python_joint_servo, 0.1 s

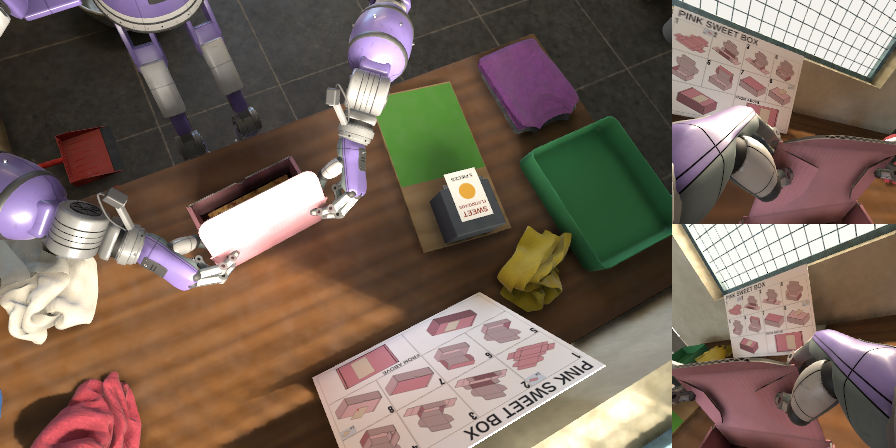R joints 113 51 -90 88 113 -24 36, 638 -100 176, -2 82 -58, 100 3 0, 1, tips 15 44 120, 23 60 124, 7 59 123, -10 43 56. L joints 101 50 -73 95 79 -30 65, 632 78 176, 5 -81 -58, -100 -6 0, 0, tips 15 -44 120, 23 -59 124, 5 -58 123, -10 -43 56. Torso joints 374. Base. Camera 823 -44 843, -20 20 -96, 47 88 8
right.servo_j([1.978, 0.898, -1.578, 1.535, 1.969, -0.422, 0.636])
right.gripper.move(0.001)
right.move_thumb(0.015, 0.044, 0.120)
right.move_index(0.023, 0.060, 0.124)
right.move_middle(0.007, 0.059, 0.123)
right.move_ring(-0.010, 0.043, 0.056)
left.servo_j([1.766, 0.874, -1.283, 1.662, 1.380, -0.527, 1.136])
left.gripper.move(0.000)
left.move_thumb(0.015, -0.044, 0.120)
left.move_index(0.023, -0.059, 0.124)
left.move_middle(0.005, -0.058, 0.123)
left.move_ring(-0.010, -0.043, 0.056)
torso.move(0.374)
base.move(0.000, 0.000, 0.000)

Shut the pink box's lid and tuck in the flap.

right.servo_j([1.925, 0.963, -1.561, 1.640, 1.917, -0.293, 0.583])
right.gripper.move(0.000)
right.move_thumb(0.017, 0.059, 0.113)
right.move_index(0.022, 0.049, 0.121)
right.move_middle(0.005, 0.050, 0.119)
right.move_ring(-0.010, 0.044, 0.055)
left.servo_j([1.693, 0.922, -1.260, 1.767, 1.148, -0.423, 1.260])
left.move_thumb(0.019, -0.067, 0.107)
left.move_index(0.021, -0.044, 0.118)
left.move_middle(0.005, -0.046, 0.117)
